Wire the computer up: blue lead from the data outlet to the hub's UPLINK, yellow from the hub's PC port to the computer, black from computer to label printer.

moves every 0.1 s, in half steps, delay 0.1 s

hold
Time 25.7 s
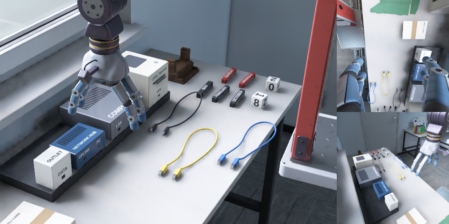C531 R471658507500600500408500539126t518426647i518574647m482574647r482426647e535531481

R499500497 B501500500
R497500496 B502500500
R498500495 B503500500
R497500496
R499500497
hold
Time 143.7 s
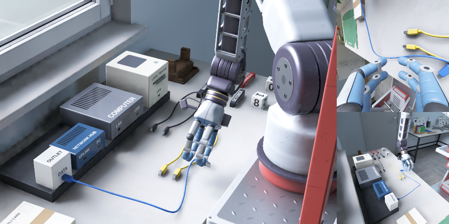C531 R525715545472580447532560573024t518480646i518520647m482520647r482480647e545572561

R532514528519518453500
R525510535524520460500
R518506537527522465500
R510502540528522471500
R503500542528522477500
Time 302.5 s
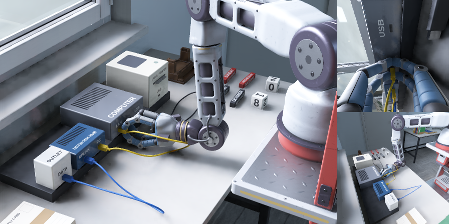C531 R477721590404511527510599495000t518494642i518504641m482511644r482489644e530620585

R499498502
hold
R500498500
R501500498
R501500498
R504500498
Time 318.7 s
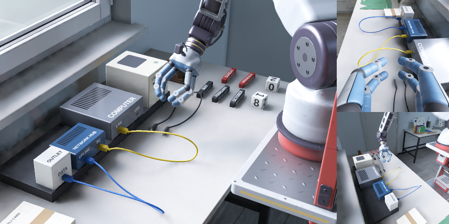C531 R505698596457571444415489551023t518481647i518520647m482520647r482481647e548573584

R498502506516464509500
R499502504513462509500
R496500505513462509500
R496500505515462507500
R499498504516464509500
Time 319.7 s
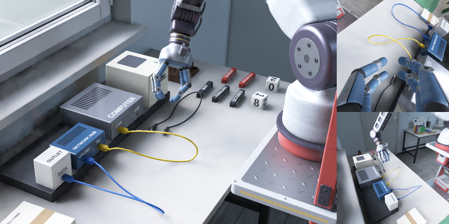C531 R505698598483581444406470485023t518481647i518520647m482520647r482481647e540573581

R497500503515462507500
R499500504515462507500t500499500r500499500
R498500506516462509500
R499500504516464509500
R497502503515464507500
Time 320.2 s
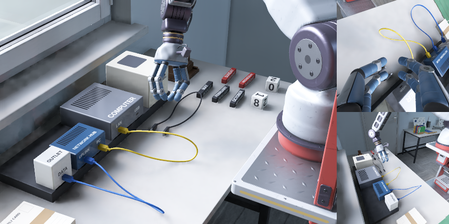C531 R505699599494587452418468452024t518480647i518520647m482520647r482480647e536570577

R499502502515462507500
R499500502515462507500
R500500503515464507500
R500500503515464507500
R499502504515462507500
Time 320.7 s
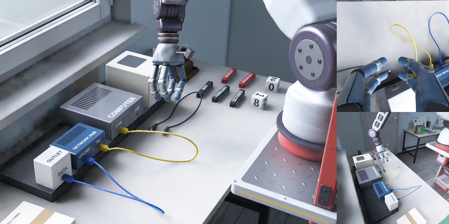C531 R505699600502593462440471425024t518480647i518520647m482520647r482480647e533567574

R499500504515462507500
R499500504515462507500
R500498503516464509500
R500500500516464509500
R502500501515462507500
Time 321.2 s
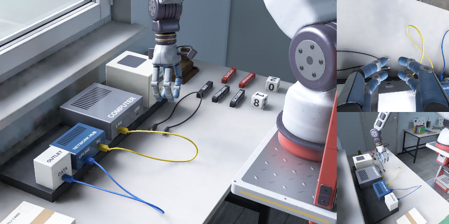C531 R505699601505597475466478408024t518480647i518520647m482520647r482480647e531563571

R500502503515462507500m500501500
R500502503515462507500
R499500502516464509500
R499500502515464507500
R502500501515462507500
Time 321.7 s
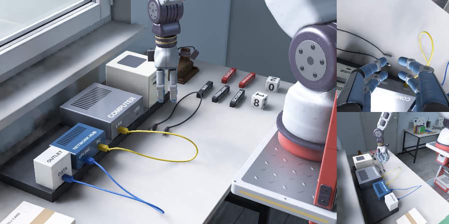C531 R505700602504599489499489401024t518480647i518520647m482520647r482480647e531558567

R502500504513462509500
R503500503513466509500
R502502501509478505500
R500502500
hold
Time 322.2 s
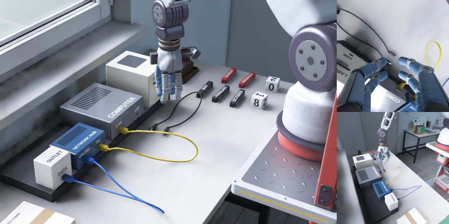C531 R505700603500600500525500403024t518480647i518520647m482520647r482480647e531555565

hold
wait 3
R498500499 B500499500
R498500496
R498500496 B500498500
R497500495 B500497500
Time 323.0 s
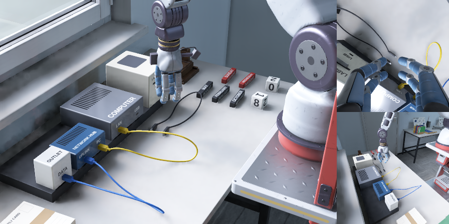C531 R505700603500600500525500403024t518480647i518520647m482520647r482480647e531555565

R497500495 B500496500
R495500493 B500496500
R495500493 B500496500
R497500492 B500495500
R495500490 B500495500
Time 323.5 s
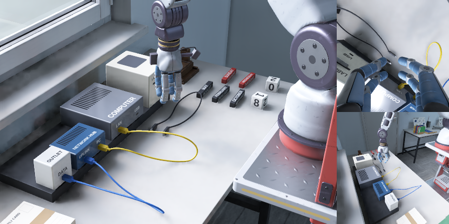C531 R505700603500600500525500403024t518480647i518520647m482520647r482480647e531555566

R495500490 B500494500
R493500489 B500494500
R495500488 B500493500
R493500486 B500493500
R493500486 B500492500
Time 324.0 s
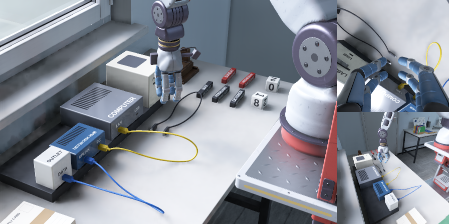C531 R505700603500600500525500403024t518480647i518520647m482520647r482480647e532554567

R490498487 B500492500
R490500484 B500491500
R490500484 B501491500
R491500482 B501490500
R490500484 B500490500
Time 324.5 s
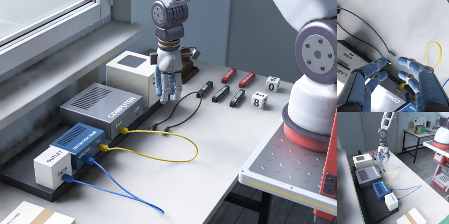C531 R504700603500600500525500403024t518480647i518520647m482520647r482480647e532553569

R491500482 B499489500
R490502481 B500489500
R490500478 B501488500
R487500478 B501488500
R487500478 B500487500
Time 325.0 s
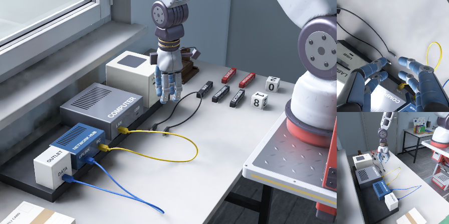C531 R505700603500600500525500403024t518480647i518520647m482520647r482480647e532553571

R487500478 B500487500
R488500477 B500487500
R487500476 B500487500
R487500476 B500486500
R485500477 B500485500
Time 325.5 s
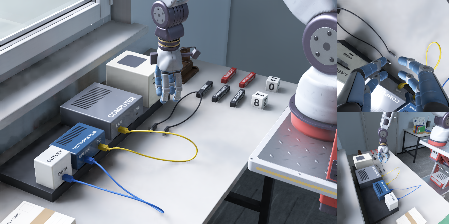C531 R505700603500600500525500403024t518480647i518520647m482520647r482480647e533552573

R487500476 B500485500
R486500473 B500485500
R485500471 B501485501
R484498473 B501484500
R482500472 B500484500
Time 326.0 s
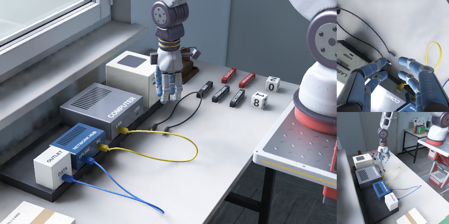C531 R504700603500600500525500403024t518480647i518520647m482520647r482480647e533551577

R487500473 B499483500
R485500471 B500483500
R483500470 B501483500
R483500470 B501483500
R483500470 B500483500
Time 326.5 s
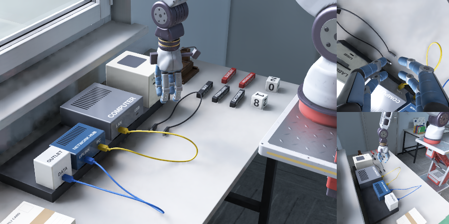C531 R504700603500600500525500403024t518480647i518520647m482520647r482480647e534550580

R483500470 B500482500
R483500467 B500482500
R482502469 B500482501
R483500467 B500482500
R482500469 B501481500
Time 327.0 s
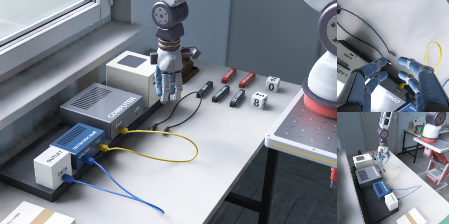C531 R505700603500600500525500403024t518480647i518520647m482520647r482480647e534550582

R483500467 B500481500
R482500469 B500481500
R483500467 B500481500
R480500467 B501481500
R483498464 B500481500
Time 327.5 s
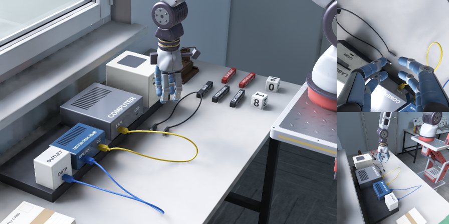C531 R505700604500600500525500403024t518480647i518520647m482520647r482480647e536550585

R479500466 B500481500
R483500467 B500481500
R480502467 B501480500
R482500466 B500480500
R480500467 B500480500
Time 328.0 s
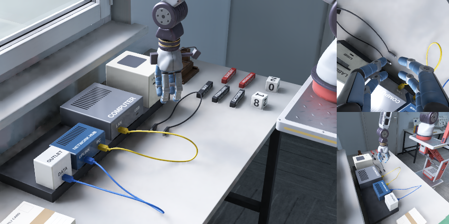C531 R505700604500600500525500403024t518480647i518520647m482520647r482480647e537550588

R482498466 B500481500
R480500467 B501481500
R483500464 B500481500
R482502466 B500481501
R483500464 B500481501
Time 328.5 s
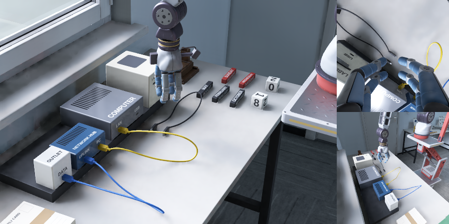C531 R505700603500600500525500403024t518480647i518520647m482520647r482480647e539550590

R480500467 B501480500
R483500467 B500480500
R482500469 B500481500
R482500466 B500481500
R480500467 B501481500
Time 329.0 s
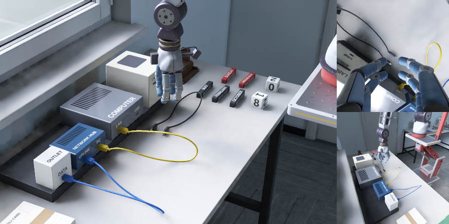C531 R505700603500600500525500403024t518480647i518520647m482520647r482480647e541551592

R483500467 B500481500
R482500469 B500482500
R483500467 B500482500
R482500469 B501482500
R485498469 B500482500
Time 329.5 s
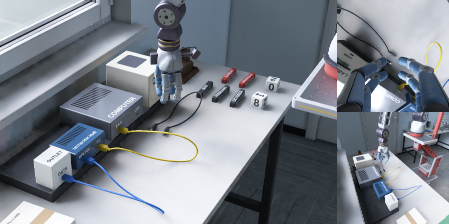C531 R505700603500600500525500403024t518480647i518520647m482520647r482480647e543551595

R482500469 B500482500
R482500469 B500482500
R482502472 B500482500
R486498470 B500483500
R485500471 B501483500
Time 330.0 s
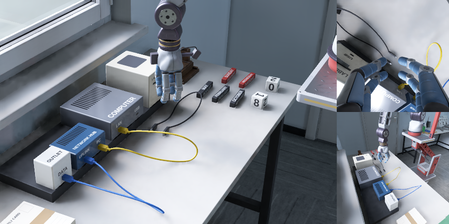C531 R505700604500600500525500403024t518480647i518520647m482520647r482480647e545552596

R484500470 B501484500
R484500473 B500484500
R485500471 B500484500
R485502474 B500484500
R485500474 B500484500
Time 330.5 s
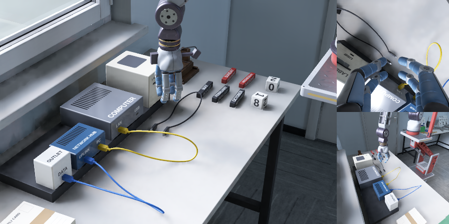C531 R505700604500600500525500403024t518480647i518520647m482520647r482480647e547553599

R487500473 B500485500
R485500474 B500485500
R487500475 B500486500
R487498475 B500486500
R487500475 B500487500
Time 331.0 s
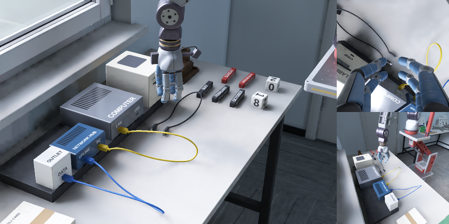C531 R505700604500600500526500403024t518480647i518520647m482520647r482480647e550554601

R489500480 B500487501
R489502480 B501487500
R490500478 B500488500
R489500480 B500488500
R489498480 B500489500
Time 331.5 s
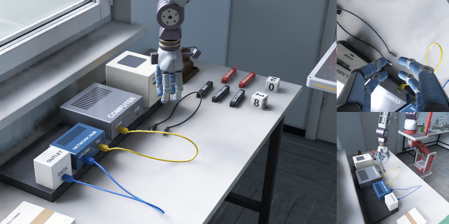C531 R506700604500600500526500403024t518480647i518520647m482520647r482480647e553555603

R489502482 B500489500
R491500479 B500490500
R492500482 B501490500
R490500484 B500490500
R492498485 B500491500
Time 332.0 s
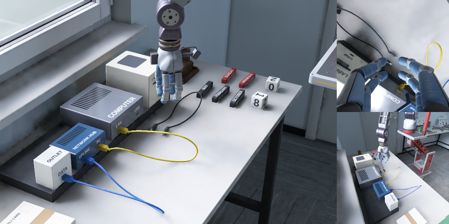C531 R505700604500600500525500403024t518480647i518520647m482520647r482480647e554556605

R492500485 B500491500
R490502487 B500492500
R493500486 B500492500
R492502488 B500493500
R493498489 B500493500
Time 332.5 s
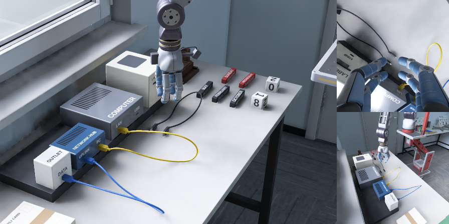C531 R505700604500600500526500403024t518480647i518520647m482520647r482480647e555557606

R496498489 B500494500
R494500492 B500495500
R498500490 B500495500
R495502493 B500495500
R498500493 B500496500
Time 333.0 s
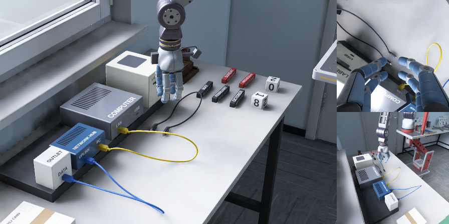C531 R506700604500600500526500403024t518480647i518520647m482520647r482480647e557558607

R495500493 B500497500
R495500493 B500497500
hold
B500498500
R498500499
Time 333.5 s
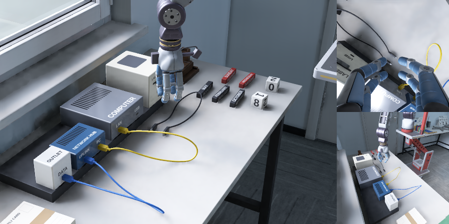C531 R505700604500600500526500403024t518480647i518520647m482520647r482480647e557558607

hold
hold
hold
R497504500500506500500t500501500m500499500r500501500
R493510502500514500500t500502500i500498500m500498500r500502500
R489516504500524500500t500503499i500495498m500495498r500505498
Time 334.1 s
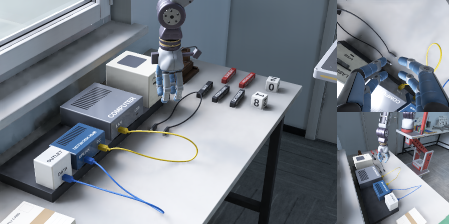C531 R505700604500600500523500403024t518480647i518520647m482520647r482480647e557559608

R487520502500530500500t500508498i500488496m500488496r500512496
R486522504500532500500t500501500i500499500m500499500r500501500
R486522504500532500500t500506498i500492497m500492497r500509497
R485522505500532500500t500498501i500504502m500504502r500497502
R483520504502532501500t500503499i500496499m500496499r500504499
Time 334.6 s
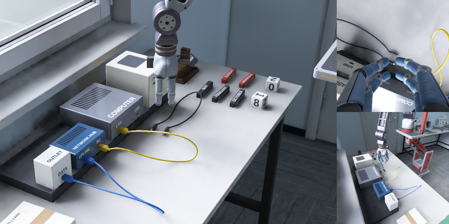C531 R502705605500600500498500400010t518486645i518512644m482512644r482488645e554564608

R486522504500532500500t500510496i500486494m500486494r500514494
R486520504500532500500t500500501i500501501m500500501r500500501
R488522505500532500500t500499501i500501501m500500501r500500501
R488524505500530500500t500504499i500494498m500492497r500508497
R486526504500524500500t500500501i500502502m500502502r500497502
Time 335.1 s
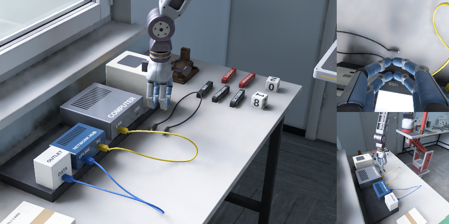C531 R498711606500600500470500405006t518488645i518510645m482510645r482491645e551570609

R488532505500518500500t500503499i500496499m500496499r500504499
R489538504502510501500t500509497i500488495m500486494r500515494
R493542505t500498501i500503502m500502501r500498501
R493536502t500504499i500494498m500493497r500507497
R495528503t500497502i500506503m500504502r500495502
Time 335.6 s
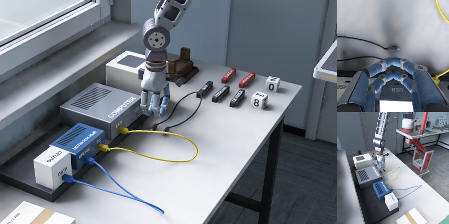C531 R496720607500600500460501408000t518491645i518506644m482507645r482494645e547579609

R496514502
Rm500504502
hold
hold
hold
R500512500
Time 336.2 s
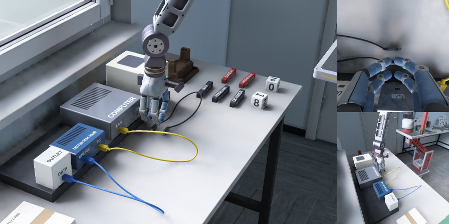C531 R495722607500600501460500408005t518490646i518511647m482510646r482490646e547580609

R500522500
R500528500
R500522500
R500518500
R500512500
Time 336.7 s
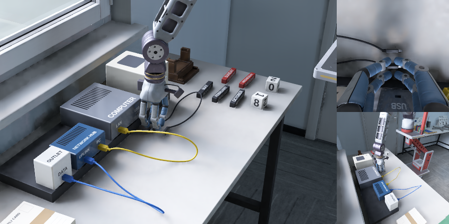C531 R495728607500600501460501408005t518490646i518511647m482510646r482490646e545585609

hold
R501502498
R504500498
R505500497
R508498497
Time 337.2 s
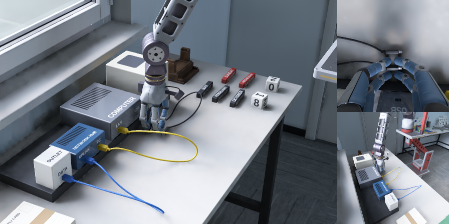C531 R496728607500600501460500408005t518490646i518511647m482510646r482490646e545585609

R507498495
R505498497
R505498497
R507496498
R507498498
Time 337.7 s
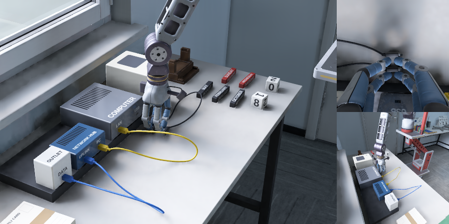C531 R497728606500600501460500408005t518490646i518511647m482510646r482490646e546584608

R507498498
R507500498
R508498497
R508500497
R507500495
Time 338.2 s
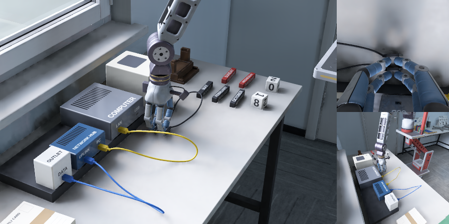C531 R499727606500600501460500408005t518490646i518511647m482510646r482490646e546583608

R505502497
R504500498
hold
hold
hold
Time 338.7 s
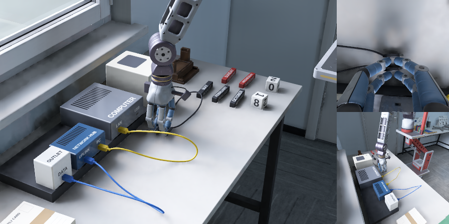C531 R500727605500600501460500408005t518490646i518511647m482510646r482490646e546582608

hold
R503498500
R507496498
R508494497
R510494495
R508496497
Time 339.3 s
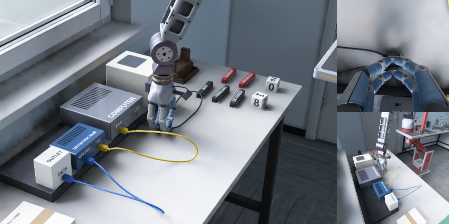C531 R501727605500600501460500408005t518490646i518511647m482510646r482490646e547581607

R508498497
R507500498
R505502497
R504506498
R504508498
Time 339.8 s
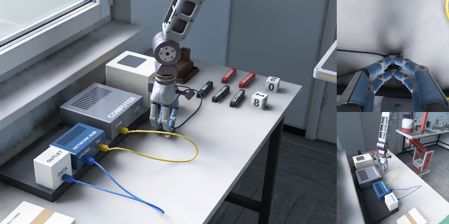C531 R503726604500600501460500408005t518490646i518511647m482510646r482490646e547580607

R504506498
R501504498
R501504498r500499500
R500506500
hold
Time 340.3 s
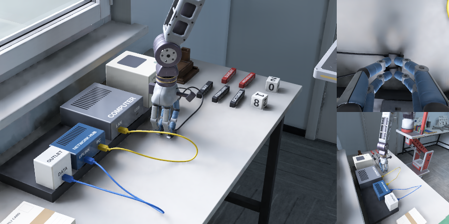C531 R503728604500600501460500408005t518490646i518511647m482510646r482490646e547581606

hold
R500500500
Rr500499501
hold
hold
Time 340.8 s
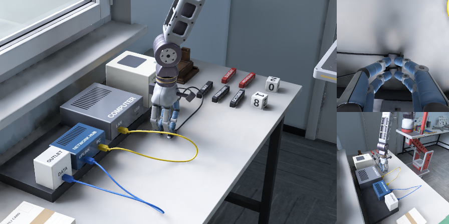C531 R503728604500600500460500408005t518489647i518510646m482510646r482490646e547581606

hold
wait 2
R500500500500500497500
R500498500497500495500
R500496500495500493500r500498500
R499494502497500495500
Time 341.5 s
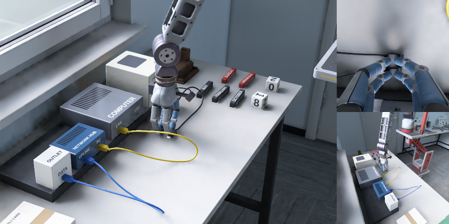C531 R504727603502600500460501408005t518489647i518511647m482510647r482489647e547581607

R497492500498500493500
R497492500
R497488500r500501500
R498486499500500503500
hold
